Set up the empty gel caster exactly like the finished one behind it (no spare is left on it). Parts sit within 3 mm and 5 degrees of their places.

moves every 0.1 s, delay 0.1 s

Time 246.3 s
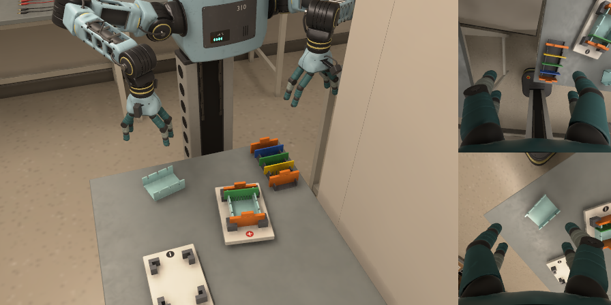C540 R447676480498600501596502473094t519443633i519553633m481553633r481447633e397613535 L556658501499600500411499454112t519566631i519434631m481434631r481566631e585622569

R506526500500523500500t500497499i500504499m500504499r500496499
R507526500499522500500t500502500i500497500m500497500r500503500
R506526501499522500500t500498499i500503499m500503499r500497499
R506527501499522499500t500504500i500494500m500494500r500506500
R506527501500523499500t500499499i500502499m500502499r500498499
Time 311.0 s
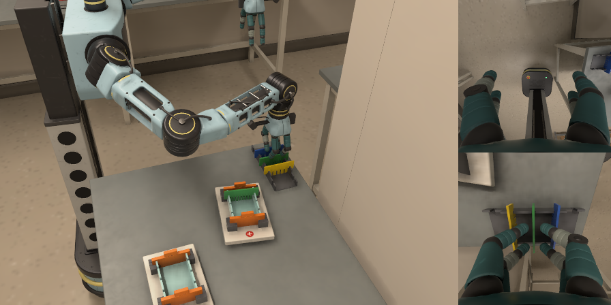C540 R536705499500600498471502596017t519484631i519516631m481516631r481484631e472659459 L521658592500600499524499403112t519566631i519434631m481434631r481566631e462622636

hold
hold
R499499501
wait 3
R498500500
R498501500t500501500i500499500
R498503500t500504498i500494498m500495498r500506498
R498505499t500501500i500499500m500500501r500500501
R498508500t500504499i500494498m500495499r500505499
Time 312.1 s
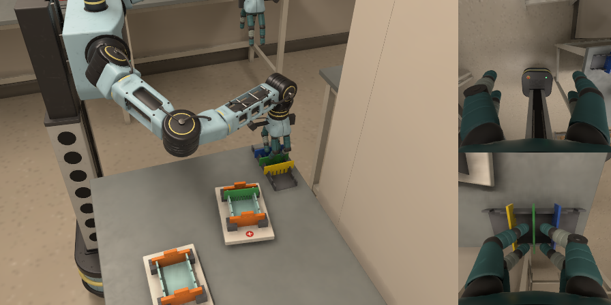C540 R536706499500600498470502596012t519486630i519514630m481515630r481486630e471659459 L521658592500600499524499403112t519566631i519434631m481434631r481566631e462622636

R498509500t500506498i500491497m500491497r500509497
R499509501t500499500i500501500m500500501r500500501
R499508501t500497501m500503501r500497501
R499506501i500506502
R499504501
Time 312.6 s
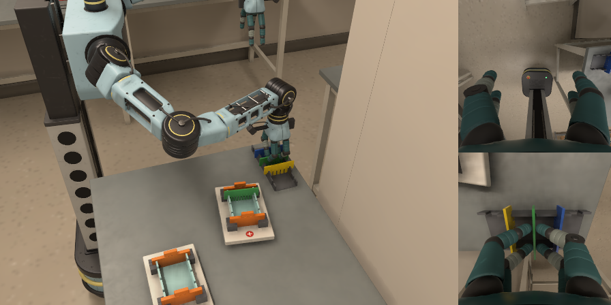C540 R536710498500600498470502596010t519486630i519512630m481513631r481487631e471661459 L521658592500600499524499403112t519566631i519434631m481434631r481566631e462622636

hold
hold
hold
Rt500504500i500496500m500496500r500505500
hold
Rt500505500i500496500m500496500
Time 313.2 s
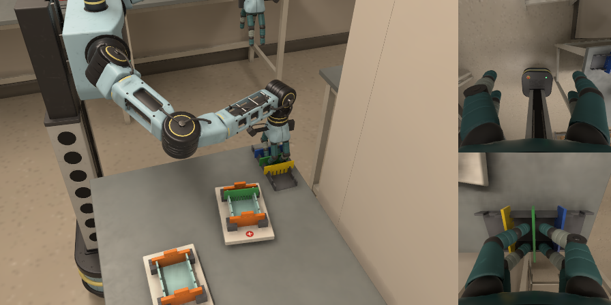C540 R536710498500600498470502596012t519486631i519514631m481514631r481486631e471661459 L521658592500600499524499403112t519566631i519434631m481434631r481566631e462622636

Rt500505500i500496500m500496500r500505500
Rt500505500i500496500m500496500r500505500
Rt500505500i500496500m500496500r500505500
Rt500502499i500497499m500497499r500503499
Rt500505497i500491496m500491496r500509496
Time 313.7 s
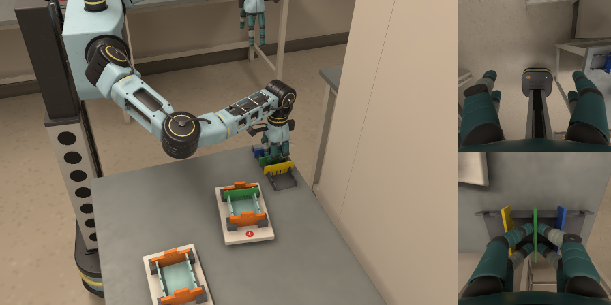C540 R536710498500600498471502596001t519492632i519509632m481509632r481492632e471661459 L521658592500600499524499403112t519566631i519434631m481434631r481566631e462622636

Rt500509495i500485492m500485492r500514492
Rt500510495i500484492m500484492r500516492
Rr500515492
Rm500486493
hold
R498498500
R498496500
R499493500
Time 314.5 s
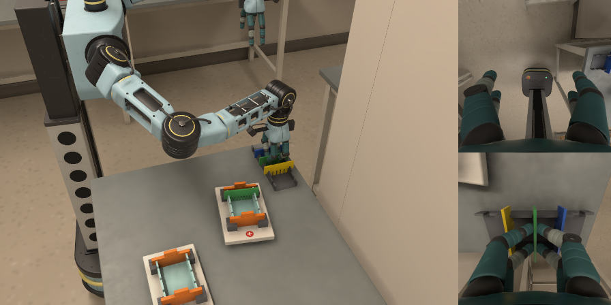C540 R536710498500600498471502596000t519493630i519508631m481508631r481493631e471661459 L521658592500600499524499403112t519566631i519434631m481434631r481566631e462622636

R499491500
R499488500
R498486501
R499485501
R499484501
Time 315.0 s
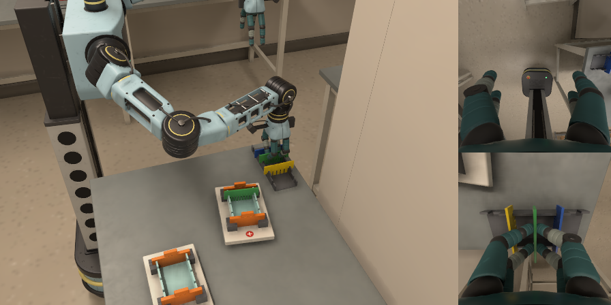C540 R536706498500600498471502596000t519493630i519508631m481508631r481493631e471660459 L521658592500600499524499403112t519566631i519434631m481434631r481566631e462622636

R499479500
R498472499
R495463495
R490457488
R482461476500499500500
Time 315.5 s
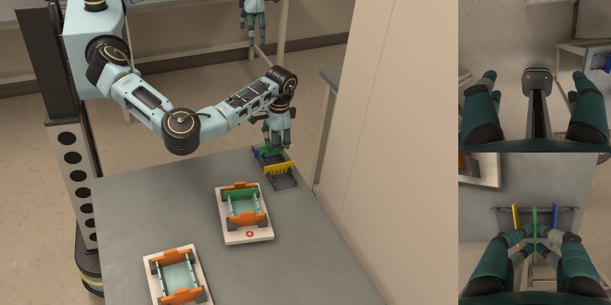C540 R536696497501600498471502596000t519493630i519508631m481508631r481493631e471656458 L521658592500600499524499403112t519566631i519434631m481434631r481566631e462622636

R475469466
R469481458
R467490454
R466496453
R465499452
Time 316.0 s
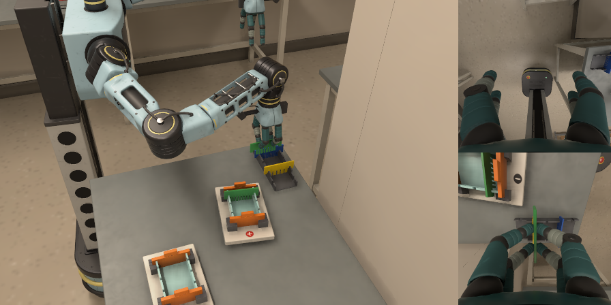C540 R525686482501600499470502595000t519493630i519508631m481508631r481493631e458649445 L521658592500600499524499403112t519566631i519434631m481434631r481566631e462622636

R465499452
R464499452
R465499452e453466483
R465498452
R465498452
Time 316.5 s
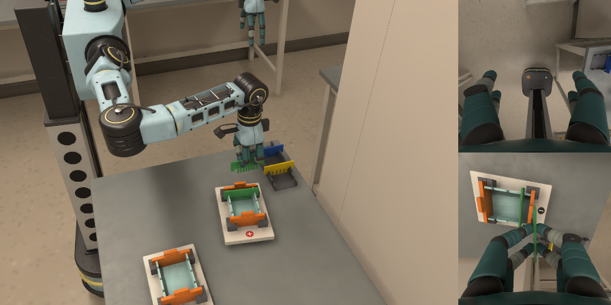C540 R511686462501600498470502595000t519493630i519508631m481508631r481493631e438635435 L521658592500600499524499403112t519566631i519434631m481434631r481566631e462623636

R466498452500500501500
R466498452e461475500
R466498452
R465498452
R465499453
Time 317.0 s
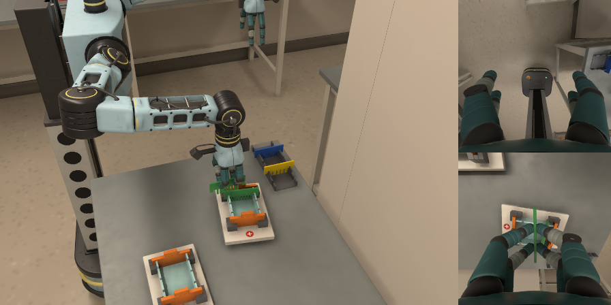C540 R498686442500600499470501595000t519493630i519508631m481508631r481493631e420623435 L521658592500600499524499403112t519566631i519434631m481434631r481566631e462623636

R466499453
R466499452
R466499452
R466499452
R466499453
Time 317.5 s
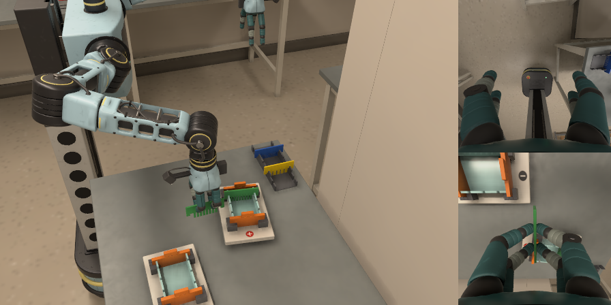C540 R485686424500600499470501595000t519493630i519508631m481508631r481493631e411619437 L521658592500600499524499403112t519566631i519434631m481434631r481566631e462623636

R466500453
R466505453
R467510456
R474518466
R483523479
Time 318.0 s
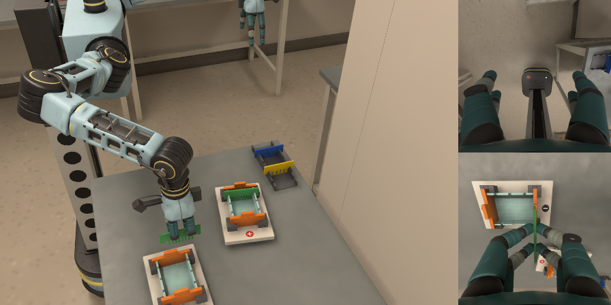C540 R471688403500600499470501595000t519493630i519508631m481508631r481493631e404619439 L521658592500600499524499403112t519566631i519434631m481434631r481566631e462623636

R492522490
R497516497
R498509500
hold
hold
